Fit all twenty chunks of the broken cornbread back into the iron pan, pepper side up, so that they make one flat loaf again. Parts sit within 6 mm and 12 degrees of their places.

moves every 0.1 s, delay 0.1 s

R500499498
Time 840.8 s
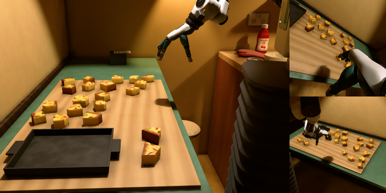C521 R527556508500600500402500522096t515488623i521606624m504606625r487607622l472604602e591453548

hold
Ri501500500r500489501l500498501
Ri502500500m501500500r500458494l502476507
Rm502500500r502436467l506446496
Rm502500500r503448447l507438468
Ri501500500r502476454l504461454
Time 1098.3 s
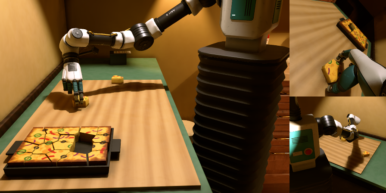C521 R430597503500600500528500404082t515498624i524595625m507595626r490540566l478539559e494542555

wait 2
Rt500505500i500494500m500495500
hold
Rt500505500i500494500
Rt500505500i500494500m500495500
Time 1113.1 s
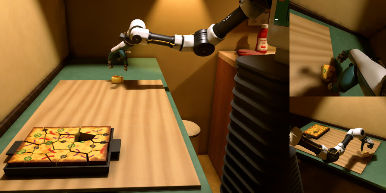C521 R463584579499600500414500550075t515502624i524592625m507592626r490540566l478539559e564548555

hold
hold
R499503501t500501500i500498500m500498500
R497509503t500505500r500500499
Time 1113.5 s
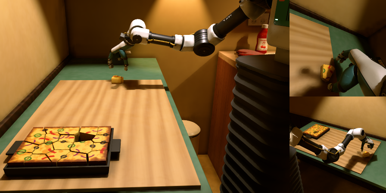C521 R463585580499600500414499550074t515502624i524591625m507591626r490540566l478539559e564548554

R498518502t500501500i500499500m500500499r499500500
R500524500i500499500m500499499r500500501
R501523499r500500501
R501515499
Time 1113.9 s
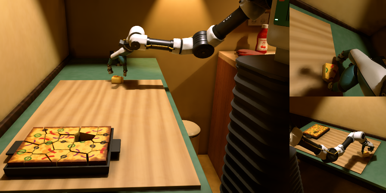C521 R462593581500600500414500550071t515504624i524590625m507590625r490540566l478539559e563549552

R501506499
hold
hold
Rt500505500i500495500m500495500
hold
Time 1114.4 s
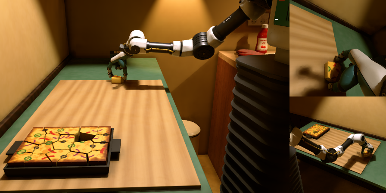C521 R462596581499600500414499550070t515504624i524589625m507589625r490540566l478539559e563551550

Rt500505500i500495500m500495500
R501498499500500499500t500505500i500495500m500495500
Rt500505500i500495500m500495500
Rt500505500i500495500m500495500
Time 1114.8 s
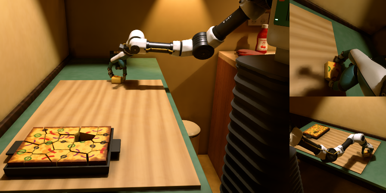C521 R462597581500600500414500550056t515511624i524582625m506582625r490540566l478539559e562550550

Rt500504500i500495500m500495500
Rt500499500i500495500m500501500
Rt500503500i499499500m500499500r500500499
Rt501509500i499498500m500498500r500500497l501501498
Rt501511500m500496500
Rt501510499i500496499r500500497l501501497
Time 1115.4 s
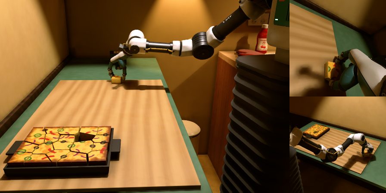C521 R462597581500600500414500550054t515511624i524579625m506580625r490540565l478539559e562550550

Rt500509499i500495499m500495499r500500497
Rr500500497l500500498
R501497499r500500497l500500498
R501490499r500500497l500500498
R501482498
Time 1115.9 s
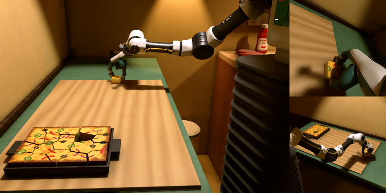C521 R462596581500600500414500550052t515513624i524579625m506580625r490540561l479540555e562550550

R501473496500502500500r500501497l500501498
R501469490500504500500
R500476476500509500500
R499488462500514500500r500501499l500501498
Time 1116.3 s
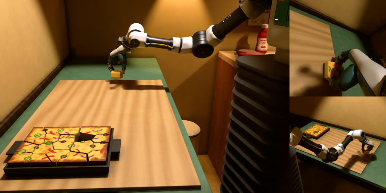C521 R462587579500600500415500553052t515513624i524579625m506580625r490541558l478541553e562549551

R498495451500518500500
R498497449500520499500
R499498458500516499500r499501499
R500498473501510500500
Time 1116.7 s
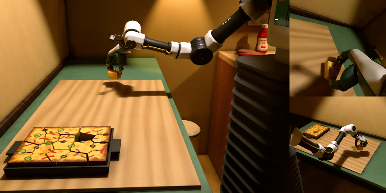C521 R462584561500600500431500572052t515513624i524579625m507580625r490542557l478542551e557555536

R501499487500505500500
hold
hold
hold
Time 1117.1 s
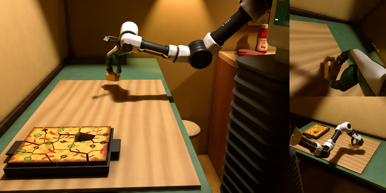C521 R461584554500600500438501578052t515513624i524579625m507580625r490542556l478542551e555556529

hold
B500501506
B499502518
B498504531
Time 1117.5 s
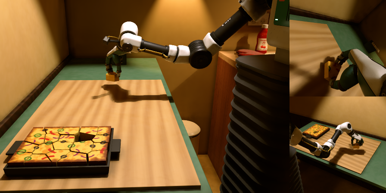C521 R461584553501600500437501578052t515513624i524579625m507580625r490542556l478542551e555556528

B497506542
R501497499501500500500 B497507552
B496508562
R501498499 B496509568
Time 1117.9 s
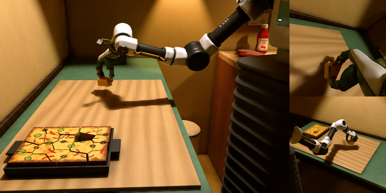C521 R453584531501600500428500570052t515513624i524579625m507580625r490542556l478542551e549556518

B496510573
B496510576
B495510577
B495510575
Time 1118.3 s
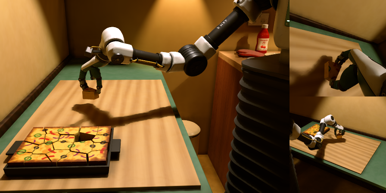C521 R445584490501600501415500553052t515513624i524579625m507580625r490542556l478542551e542556498

B495509572
B496508566
B497507558
B497507548
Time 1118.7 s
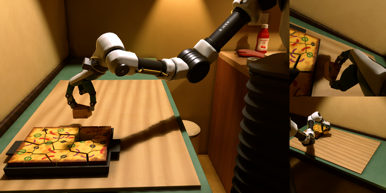C521 R447584449500600501406500533052t515513624i524579625m507580625r490542556l478542551e539556477

B498505537
B499503526
B499502512
hold
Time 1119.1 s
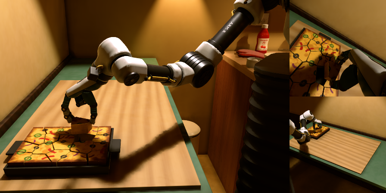C521 R451584425500600501402500521052t515513624i524579625m507580625r490542556l478542551e540556465

hold
hold
hold
hold
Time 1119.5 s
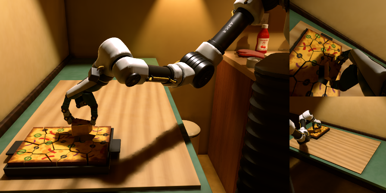C521 R451584426500600501402500522052t515513624i524579625m507580625r490542556l478542551e540556465

hold
R503499499
R505500497500499499500
R505501496
R505500496499500499500
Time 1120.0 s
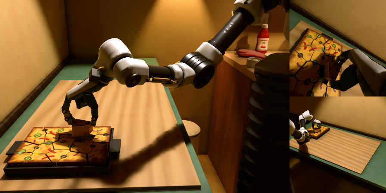C521 R452585425501600501402501521052t515513624i524579625m507580625r490542556l478542551e541556465

R504500497499500499500
R503501498
R503502499
R502503500
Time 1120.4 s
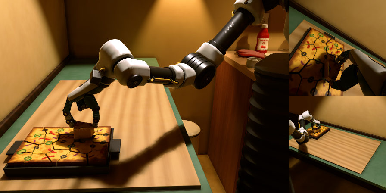C521 R453586424502600500402502521052t515513624i524579625m507580625r490542556l478542551e541556464

R501503500
R501503500
R502503500
R502504500
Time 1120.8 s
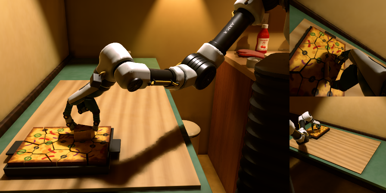C521 R453588424502600500402502521052t515513624i524579625m507580625r490542556l478542551e542557464

R501504500
R501504500
R501503501
R502502501
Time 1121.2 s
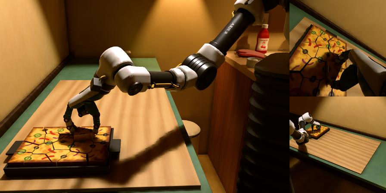C521 R453591424502600500402502521052t515513624i524579625m507580625r490542556l478542551e542557464

hold
hold
R501498500
hold
hold
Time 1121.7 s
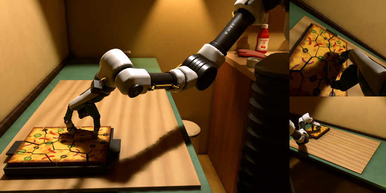C521 R453592424502600500402502521052t515513624i524579625m507580625r490542556l478542551e542557464

Rt501505500i500498500m500497500
Rt500501500i500499500m500499500
Rt500498500i500502500m500502500
Rt500496500i500504500m500504500
Rt500495500i500507500m500506500r500499502l500499501
Rm500505500r500500504l500498504
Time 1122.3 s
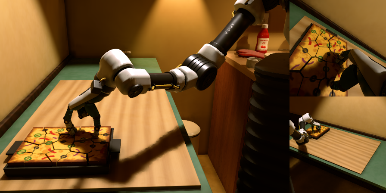C521 R453592424502600500402502521058t515510625i524582625m507583625r490542556l478542551e542557464

Rt500498500r500499503l501497504
Ri499501500r500499506l501499505
R503492500
R505481500500500501500r500499505l501500503
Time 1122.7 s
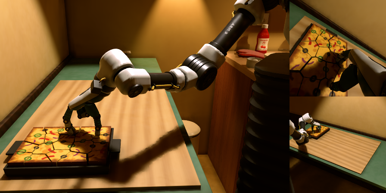C521 R454591424502600500402502521065t515507625i524587625m507587625r490540563l478539556e542557464

R512472502500500502500r500500502l500500502
R524470504r500500502l500500502
R536471505500500501500
R543472506
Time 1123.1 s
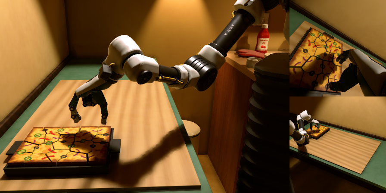C521 R462580425500600500402500521065t515507625i523587625m507587625r490540566l478539559e545560468

R545474507
R546474507
R540478505
R530483503
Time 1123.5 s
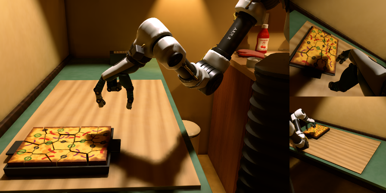C521 R478570428499600499402499521065t515507625i523587625m507587625r490540566l478539559e550564471

R519490502
R508495501
hold
hold
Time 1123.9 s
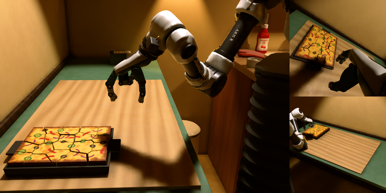C521 R485567429500600500402500521065t515507625i523587625m507587625r490540566l478539559e553566471

hold
hold
R502498499
hold
R501498499
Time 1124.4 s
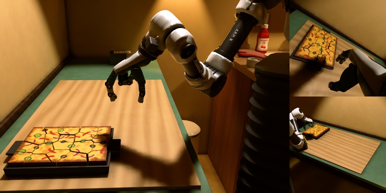C521 R485567428500600500402500521065t515507625i523587625m507587625r490540566l478539559e553566470

hold
hold
hold
hold
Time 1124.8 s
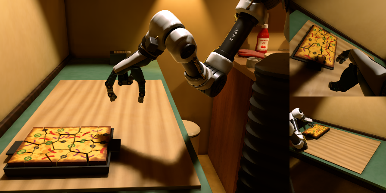C521 R485567428500600500402500521065t515507625i523587625m507587625r490540566l478539559e553566470

hold
hold
hold
hold
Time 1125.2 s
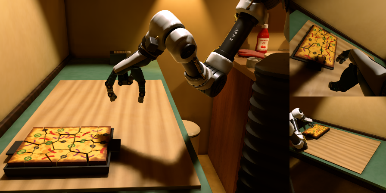C521 R485567428500600500402500521065t515507625i523587625m507587625r490540566l478539559e553566470

done
